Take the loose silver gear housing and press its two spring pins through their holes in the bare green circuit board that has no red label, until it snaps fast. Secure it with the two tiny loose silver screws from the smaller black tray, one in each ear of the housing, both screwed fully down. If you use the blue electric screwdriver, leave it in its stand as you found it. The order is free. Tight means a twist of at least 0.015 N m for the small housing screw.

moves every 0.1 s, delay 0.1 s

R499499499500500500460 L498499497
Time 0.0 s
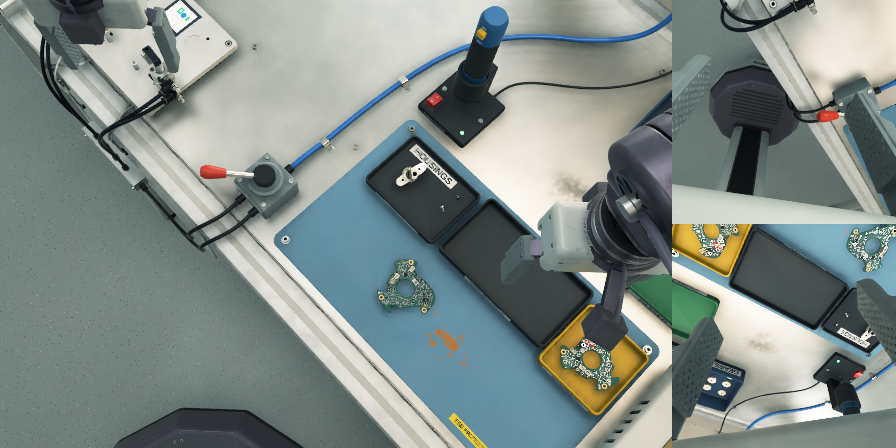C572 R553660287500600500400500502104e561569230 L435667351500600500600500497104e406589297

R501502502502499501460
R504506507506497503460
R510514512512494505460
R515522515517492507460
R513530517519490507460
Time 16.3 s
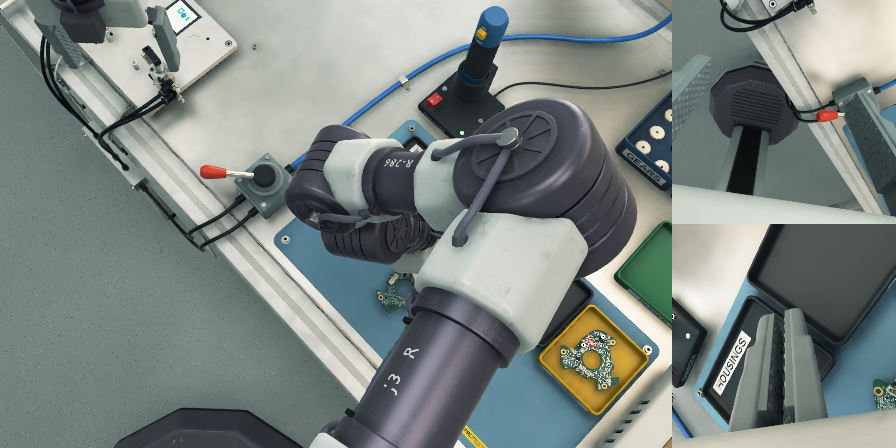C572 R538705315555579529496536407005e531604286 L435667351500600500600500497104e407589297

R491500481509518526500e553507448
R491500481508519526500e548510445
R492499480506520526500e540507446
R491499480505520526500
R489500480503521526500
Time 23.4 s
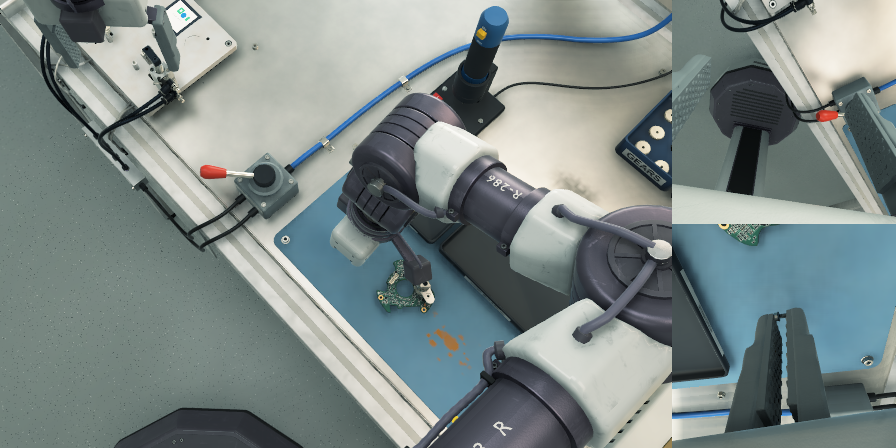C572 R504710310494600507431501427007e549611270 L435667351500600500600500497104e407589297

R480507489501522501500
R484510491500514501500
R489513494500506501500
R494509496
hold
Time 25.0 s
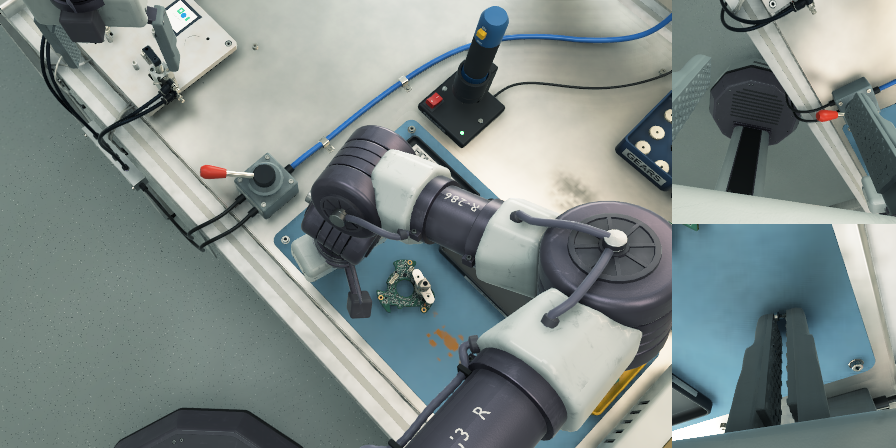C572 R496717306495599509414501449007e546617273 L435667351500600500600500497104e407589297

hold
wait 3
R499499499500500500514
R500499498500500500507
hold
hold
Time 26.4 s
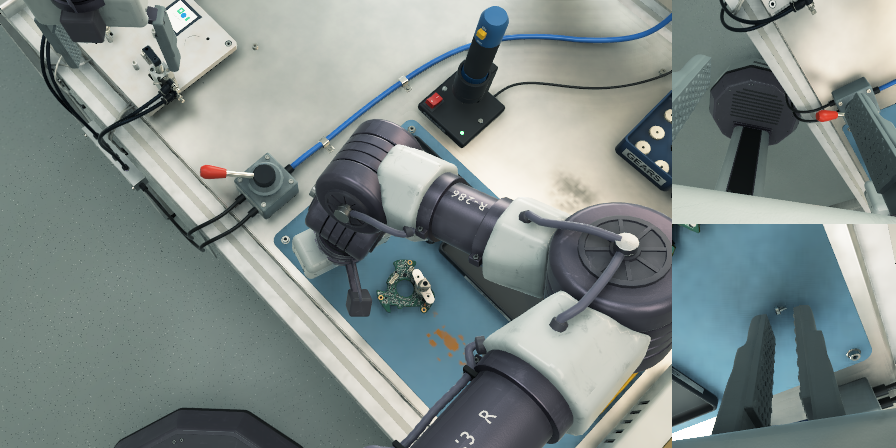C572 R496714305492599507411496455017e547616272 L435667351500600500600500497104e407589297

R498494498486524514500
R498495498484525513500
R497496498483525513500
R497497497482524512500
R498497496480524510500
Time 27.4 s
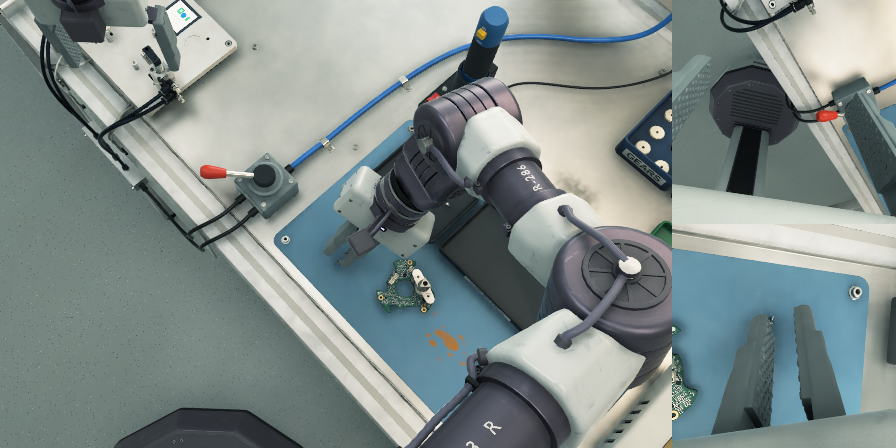C572 R495711304446580473421464550017e547622270 L435667351500600500600500497104e407589297

R497498494473518505500e470509527
R497498495473516504500e462506531
R497497496475514503500e458508531
R497499496481510502500e462511524
R497501497488506501500
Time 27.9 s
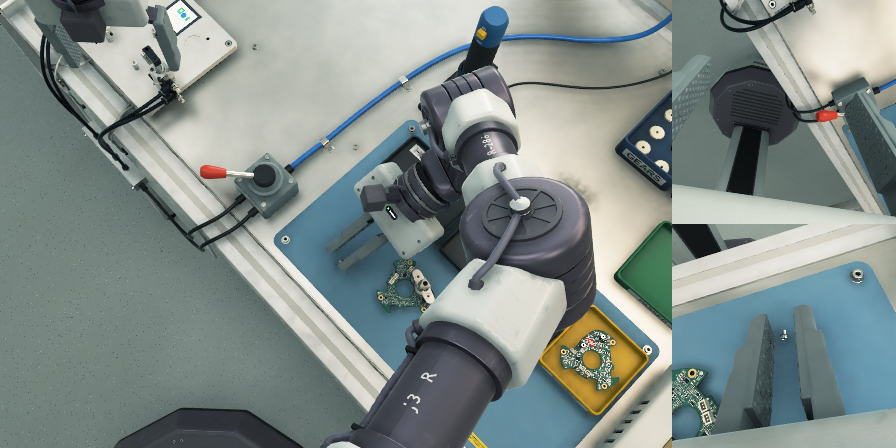C572 R494710302430558459444491583017e532626282 L435667351500600500600500497104e407589297

R497501497494502501500
R498500496
hold
hold
hold
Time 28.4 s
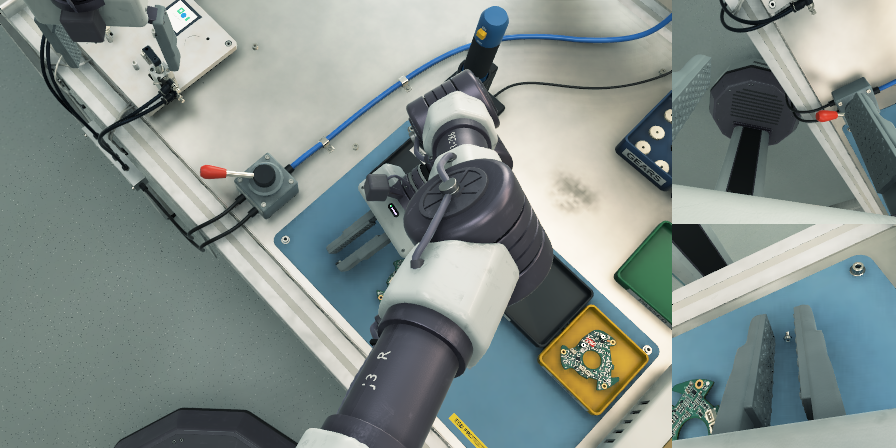C572 R494710302427552456449500586017e525629286 L435667351500600500600500497104e407589297

R498499498
R498500498500500499495
R498501497
R498503497
R498504497
R497504497
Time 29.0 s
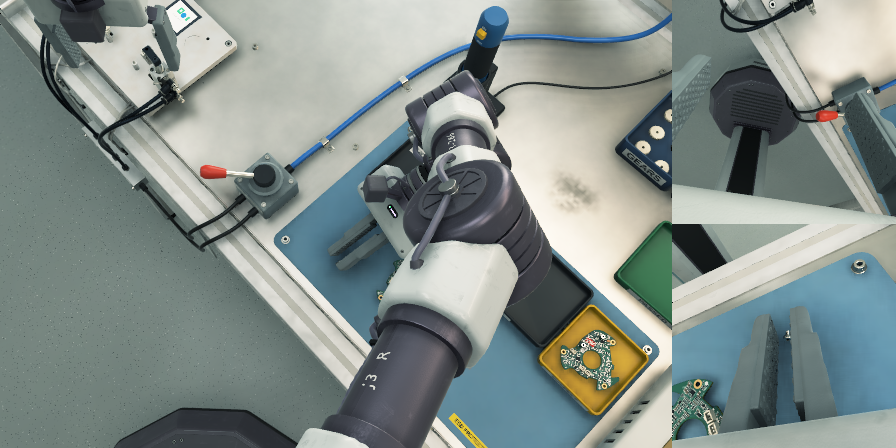C572 R494711302427553456449501586012e525629286 L435667351500600500600500497104e407589297

R498502497
R498501498
R499501498
R499498498
L498500497
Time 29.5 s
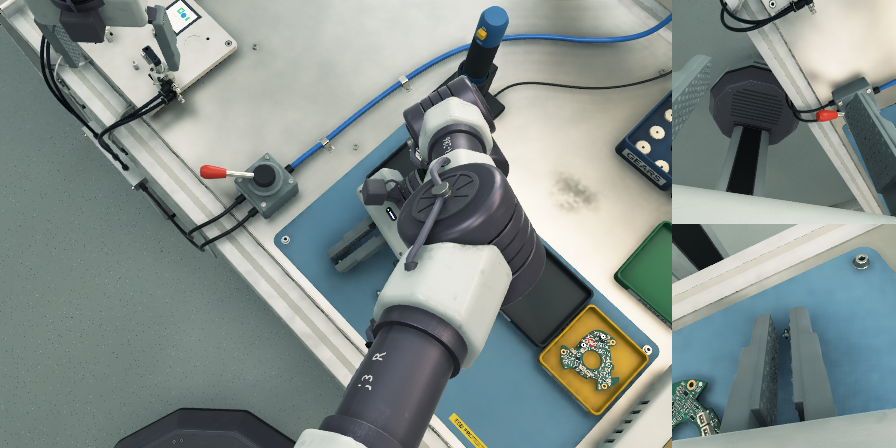C572 R493713301427553456449501586011e524631286 L435667351500600500600500497104e407589297

hold
hold
hold
hold
R497499497501500500488
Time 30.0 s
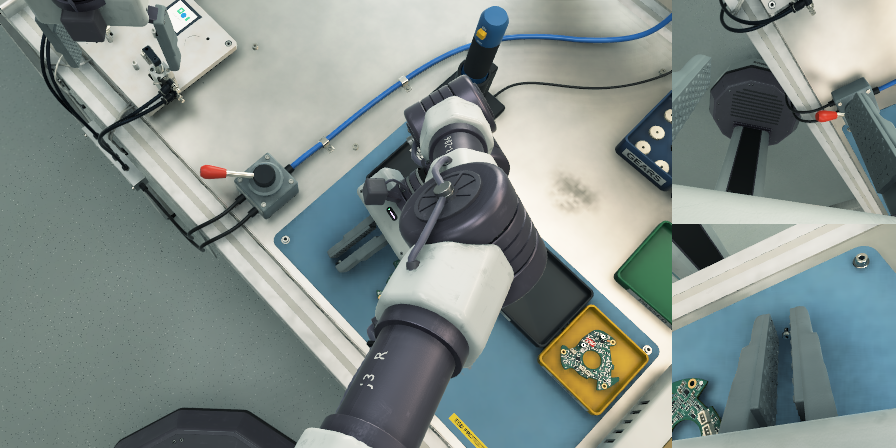C572 R493713301427553456449501586012e524630286 L435667351500600500600500497104e408589297

hold
hold
hold
hold
hold
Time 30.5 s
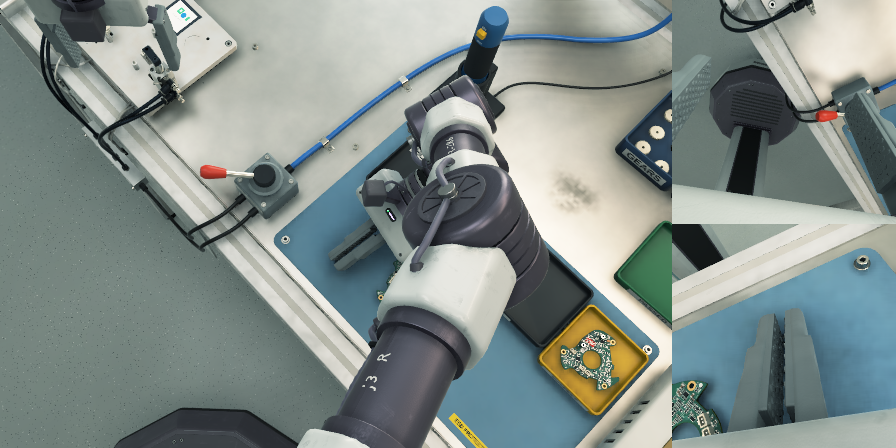C572 R493713301427553456449500586005e525630286 L435667351500600500600500497104e408589297

hold
R497499497
hold
hold
hold
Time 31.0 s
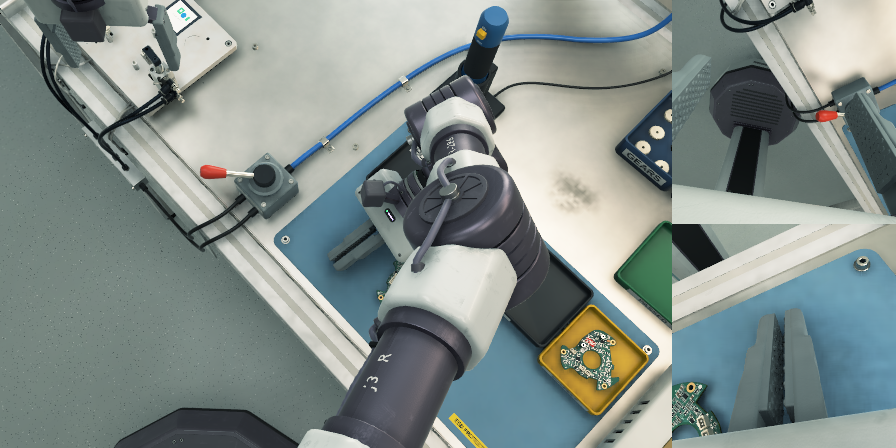C572 R493713301427553456449500586005e525630286 L435667351500600500600500497104e408589297

R498498497500500499514
R498498497500500499503
R499498498
hold
R498499498500500500492
R498499498
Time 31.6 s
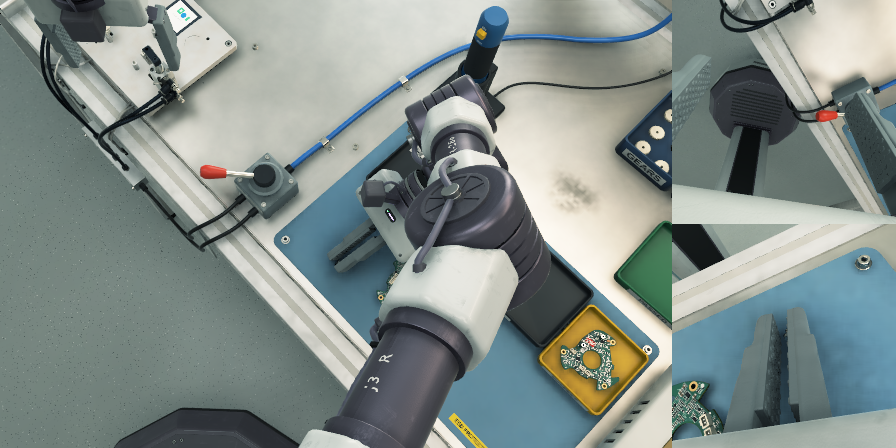C572 R493713301428554456449500586008e525630286 L435667351500600500600500497104e408589297

hold
hold
hold
hold
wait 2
R501490497501500500500
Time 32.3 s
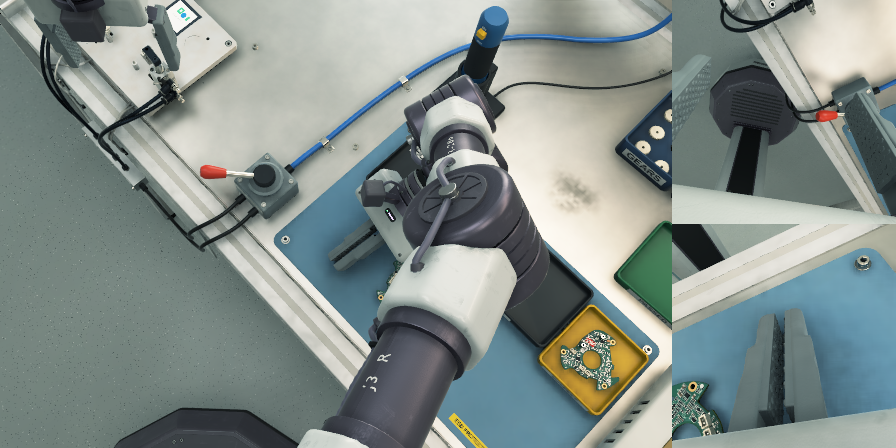C572 R493713301428553456449500586005e525630286 L435667351500600500600500497104e408589297

R504483495503499500500
R508483494509497500500e530482484
R510488491515494500500e540482474
R513491491522492499500
R515493492527489498500
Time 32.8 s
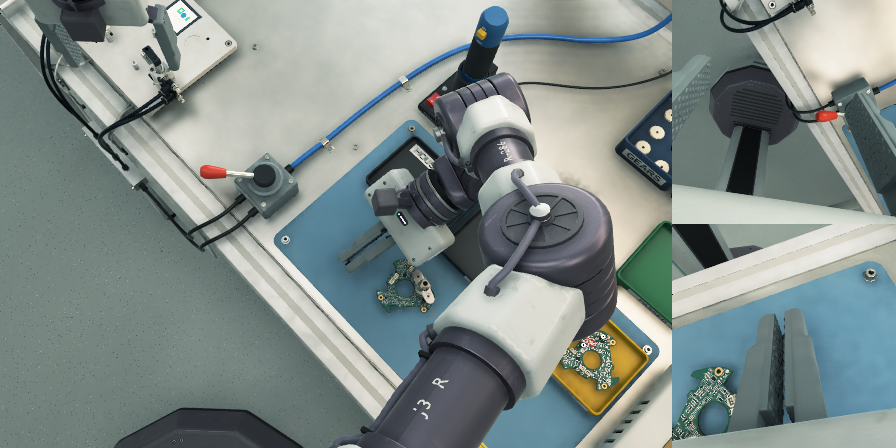C572 R497707299430560461443487581005e538624279 L435667351500600500600500497104e408589297

R516495493529487497500
R515497494528486496500
R515498494527485494500
R515498494526484493500
R516498494526483493500
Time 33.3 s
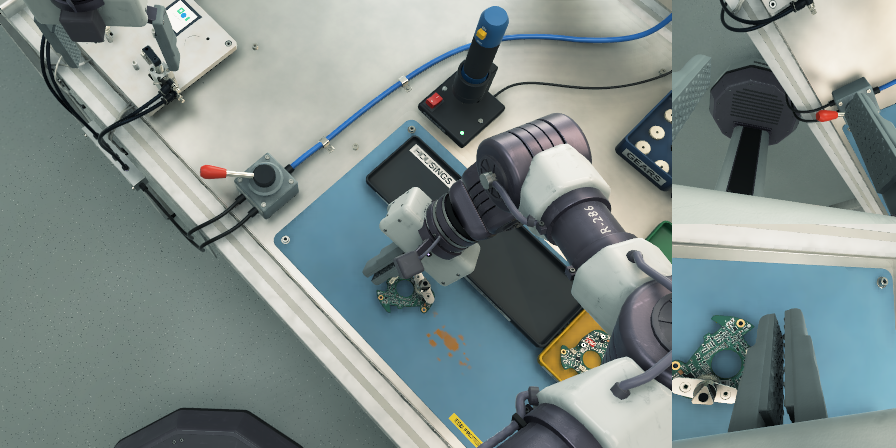C572 R506706296443580480424458550005e557616259 L435667351500600500600500497104e407589297

R516499494525482492500
R517499494524481490500
R516499494522481489500
R517500494521480488500
R517500495520480487500
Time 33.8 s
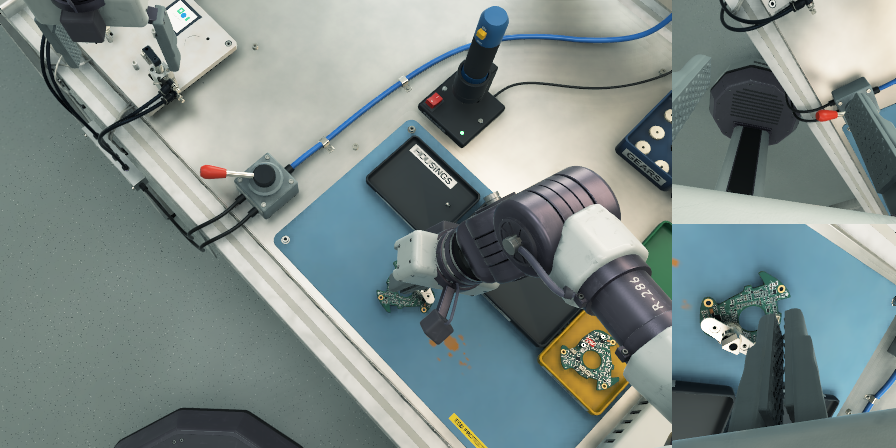C572 R515706294460592501408460503005e565612244 L435667351500600500600500497104e408589297

R517500495519480486500
R517501495518480485500
R515503495514483487500
R513504495511487489500
R510508496507492493500
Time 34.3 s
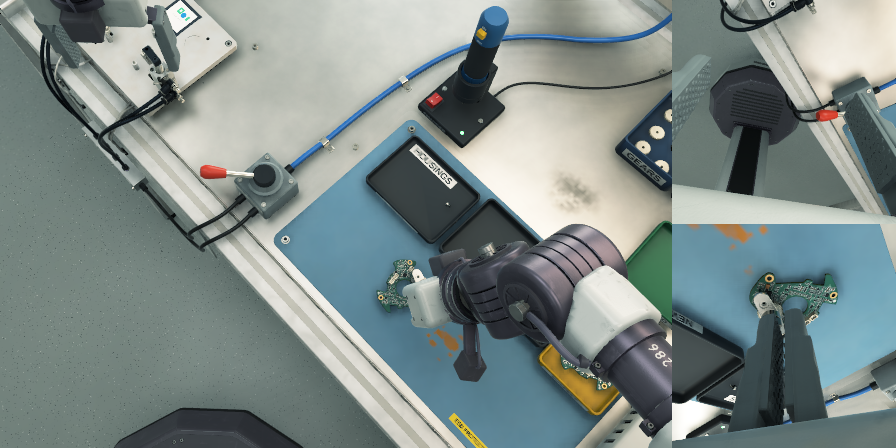C572 R524707292479596520408487463005e568611232 L435667351500600500600500497104e408589297

R506511497
R503508498501499499500
hold
hold
hold
hold
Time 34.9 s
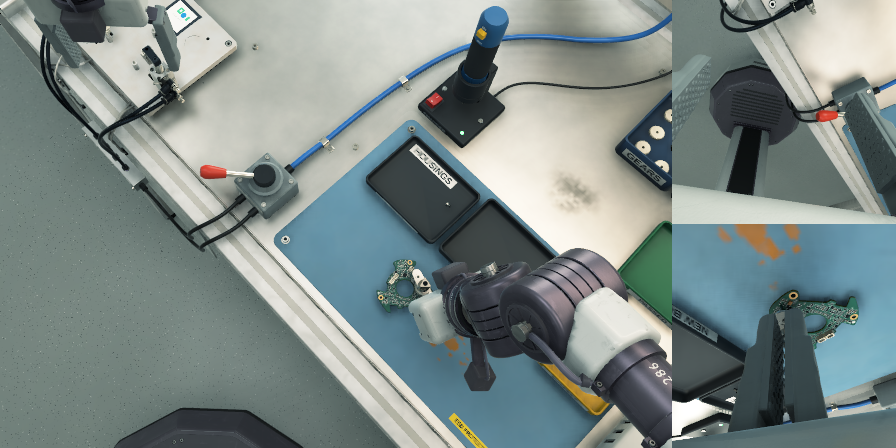C572 R526711291482596523410493457005e569611229 L435667351500600500600500497104e408590297

hold
R499499500
hold
R499499500
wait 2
R499500499
R499501499
R499503499
R499504499
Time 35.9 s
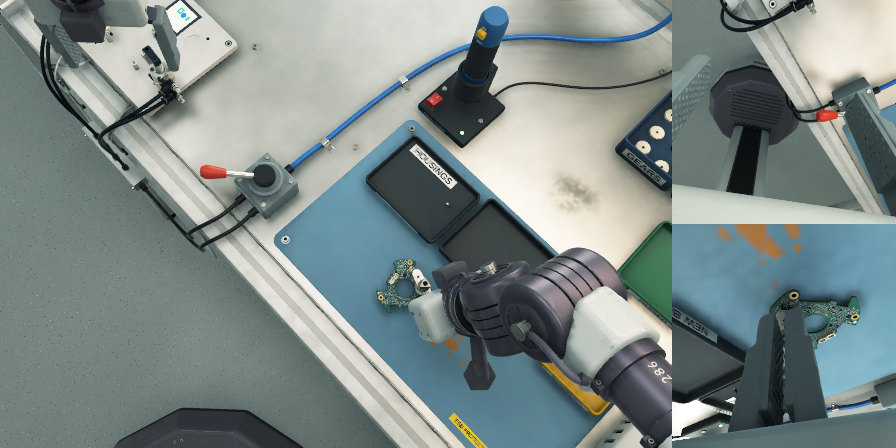C572 R526711291482596523410493457005e569612230 L435667351500600500600500497104e408589297

R499504499
R499503499
hold
R499501499
hold
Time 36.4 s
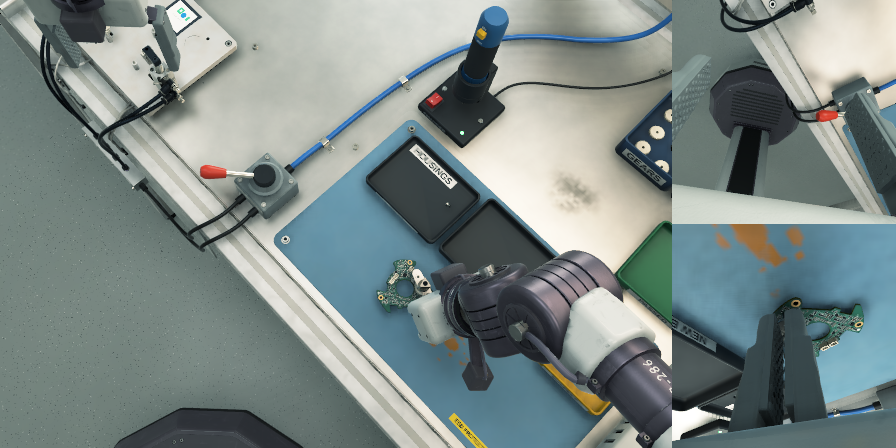C572 R526713291482596523410493457005e568612231 L435667351500600500600500497104e408589297

R499501499
hold
hold
hold
hold
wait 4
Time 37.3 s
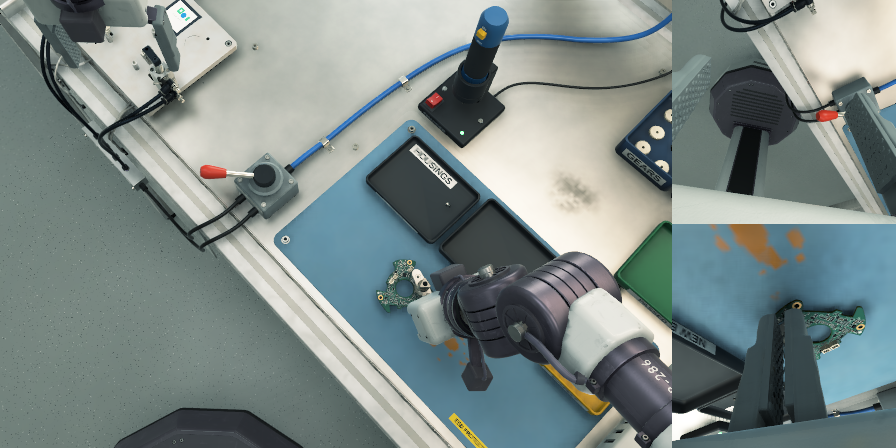C572 R526714291482596523410493457005e568612231 L435667351500600500600500497104e408590297

R499499499500500500514
R499499499500500500504
hold
R500497499
R500494498
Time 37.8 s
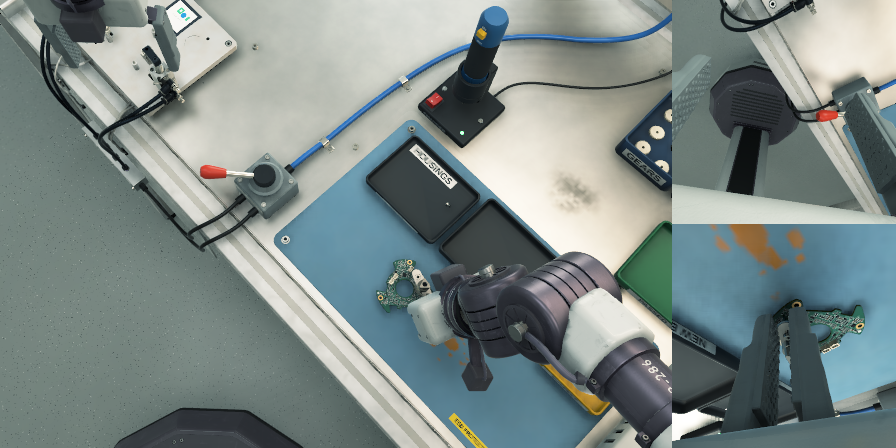C572 R526714291482596523410493457010e568612231 L435667351500600500600500497104e408590297

R501491497
R501487498
R501482501
R502480507500497499507
R503484518499492497500
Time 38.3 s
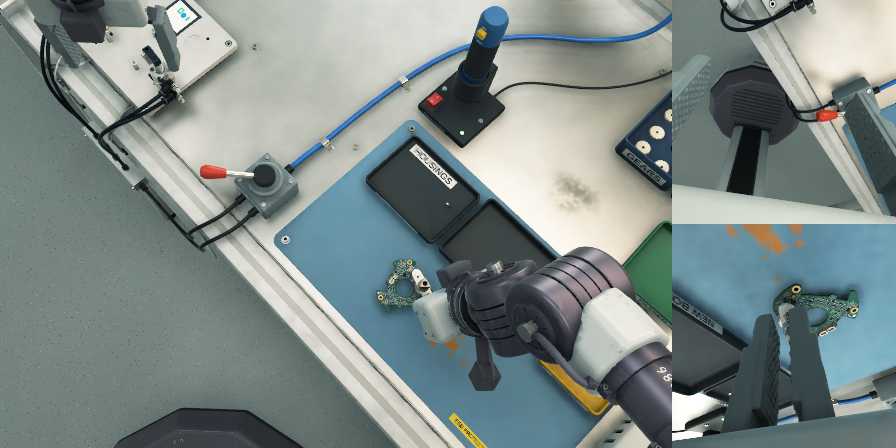C572 R528708291482596523410493457010e569611228 L435667351500600500600500497104e408589297

R503491529498486495500
R503497539497479493500
R504502544496475491500
R504505546495474491500
R503508543496476493500e470500560
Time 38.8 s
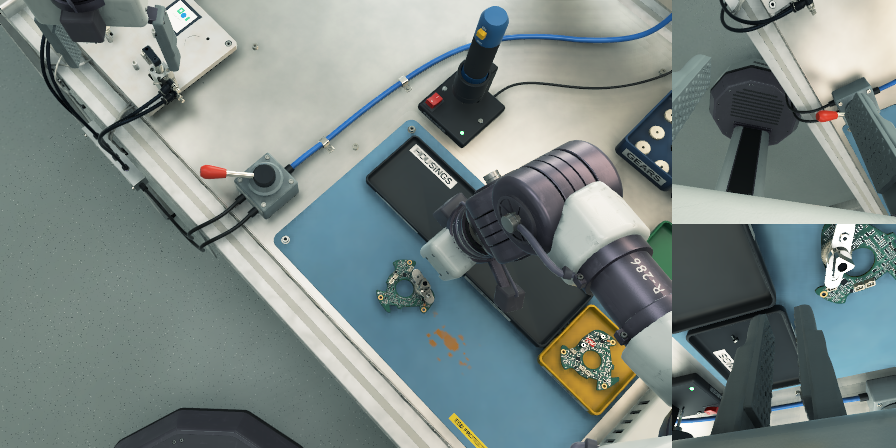C572 R530706309486598513428499430017e564611246 L435667351500600500600500497104e408590297

R503510537497480495500
R503511528498485496500
R502514518499492497500
R502514509
R501508503
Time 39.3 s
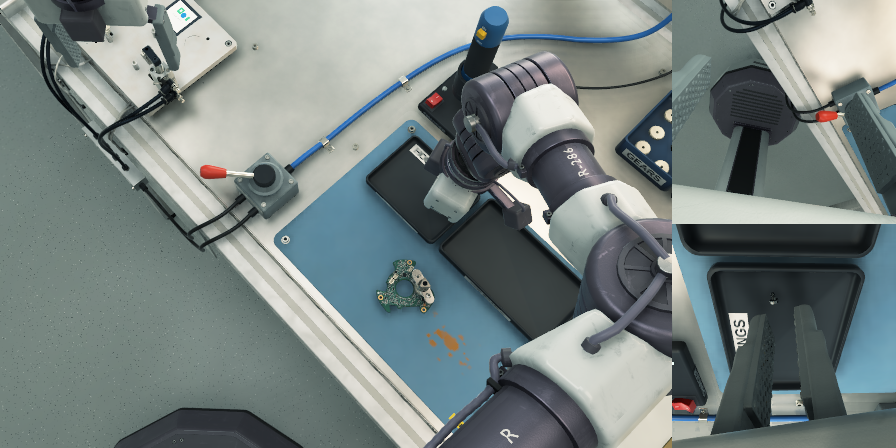C572 R531712325490599505450499414017e551612268 L435667351500600500600500497104e407589297

hold
R499499499
hold
R499499499500500500494
R499501499
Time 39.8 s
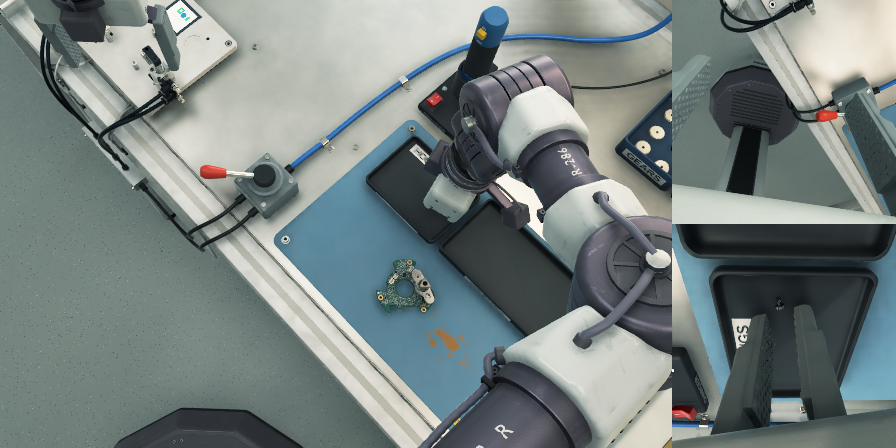C572 R532714325491599505450500414017e550613269 L435667351500600500600500497104e407589297

R499503498
R499504498
R499503498
R499502499
R499502499
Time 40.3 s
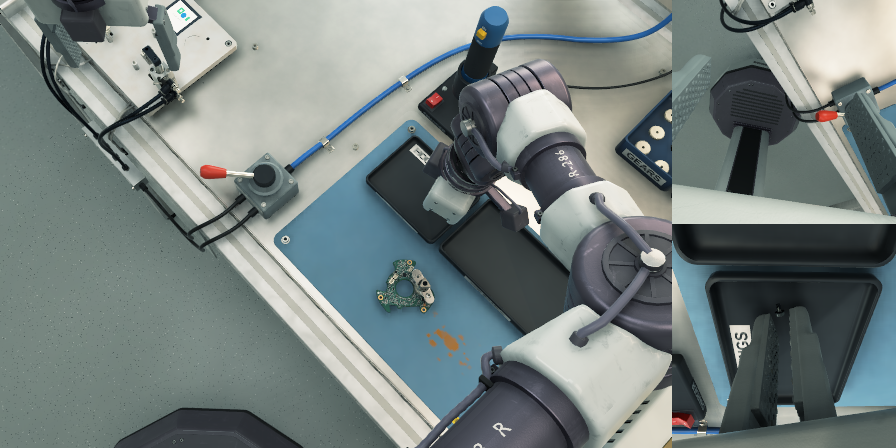C572 R532716325491599505450500414011e549614269 L435667351500600500600500497104e408589297

hold
R499501499
R499499499
hold
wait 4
R498499498500500499489
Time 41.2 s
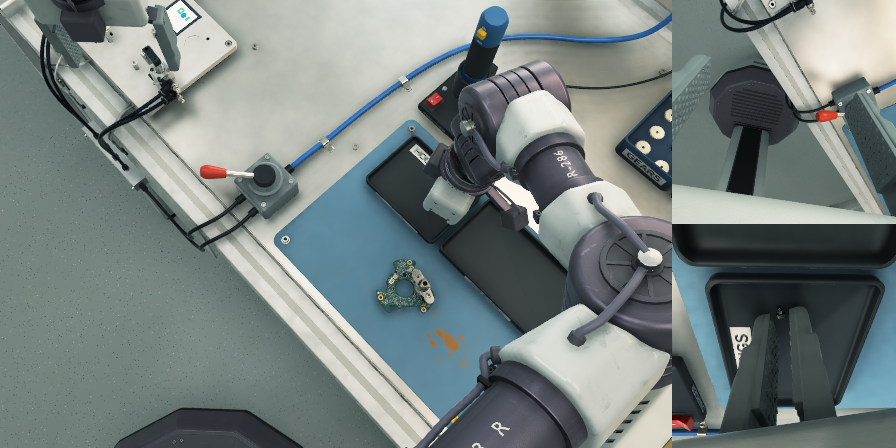C572 R532716325491599505450500414011e549615269 L435667351500600500600500497104e408589297

hold
hold
hold
L498499496
hold
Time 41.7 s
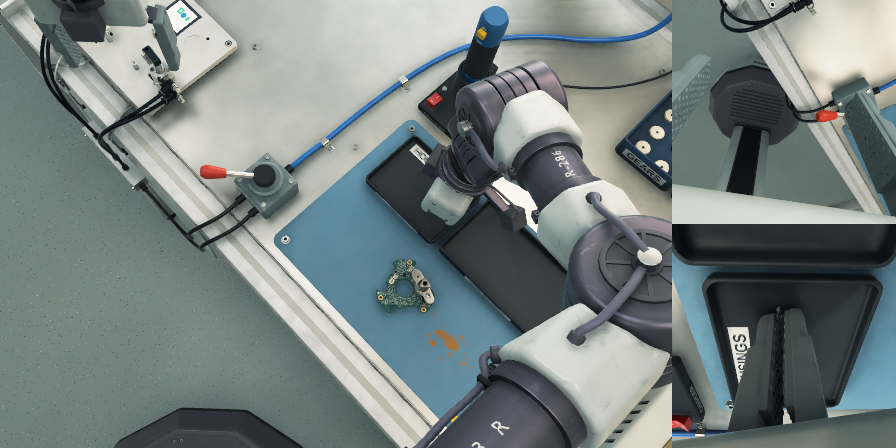C572 R531716325491600505450500414005e549615269 L435667351500600500600500497104e407589297

hold
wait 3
R498490499500499500500
R496483499500496500500
R494482500500488499500
R493488499500480498500
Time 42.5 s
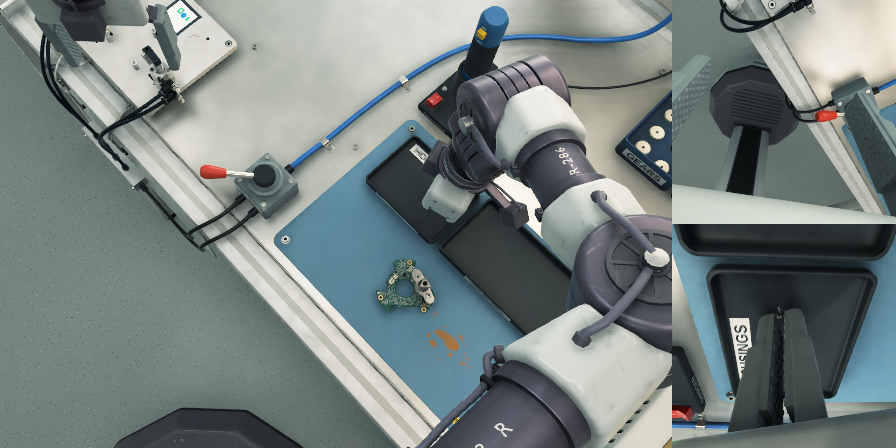C572 R531713325491599505452500413005e550613269 L435667351500600500600500497104e408589297

R493493499500474498500
R492495499500469499500
R492497498500467499500
R492497498500467499500
R493498498499467499500
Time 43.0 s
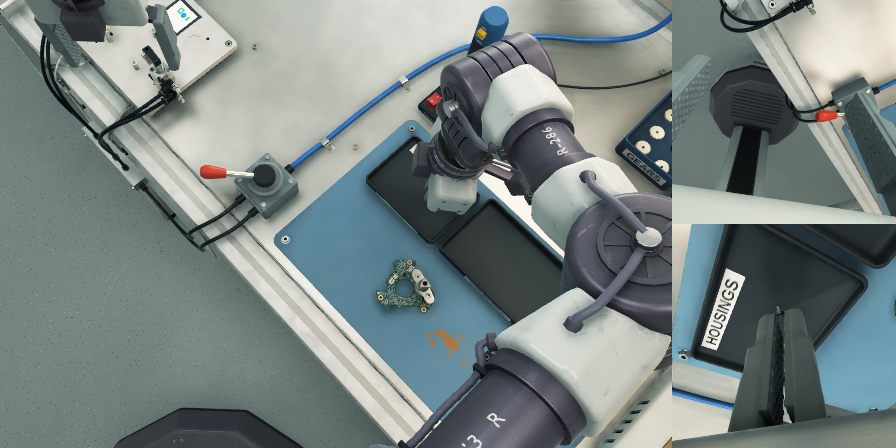C572 R528709325492600501497501400005e547610272 L435667351500600500600500497104e408589297

R493498499499466499500e486493515
R493499499499466500500
R493500499500467501500
R494501499500467501500
R495502499499468501500
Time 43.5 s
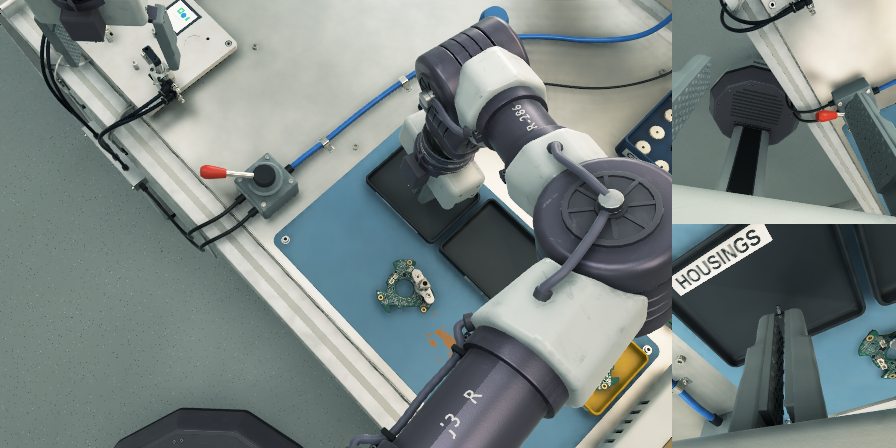C572 R524709325493600495554500416005e542607277 L435667351500600500600500497104e408589297

R495503499499472501500
R494505499500477501500
R495510499500486500500
R496513499500493500500
R498509499
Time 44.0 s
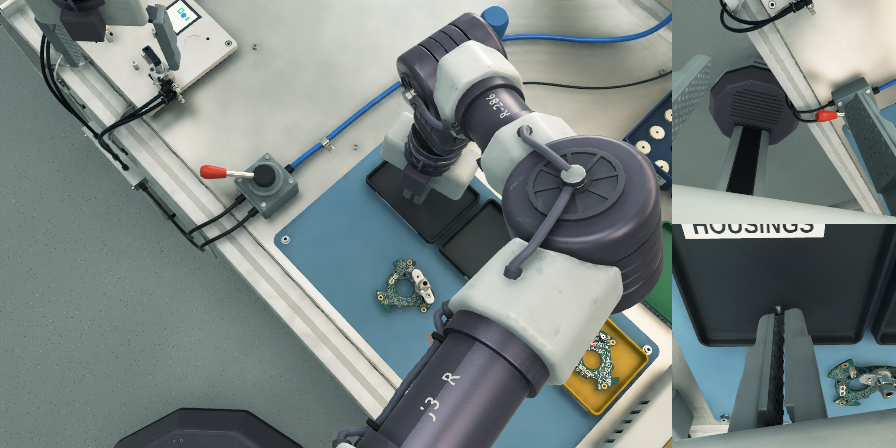C572 R522712326495600492585500448005e538607281 L435667351500600500600500497104e408589297

hold
hold
R499499498
hold
hold
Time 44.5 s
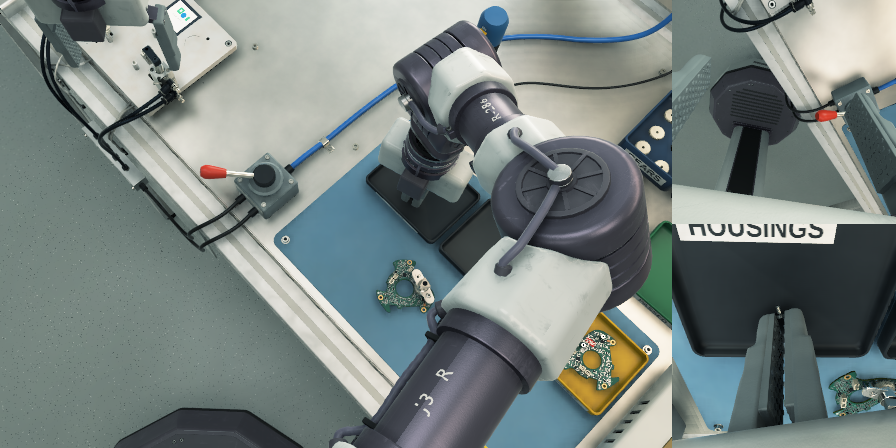C572 R522715326494600492586501450005e537609282 L435667351500600500600500497104e408589297

hold
R499501499
R499502499
R499502498
R499501498
hold
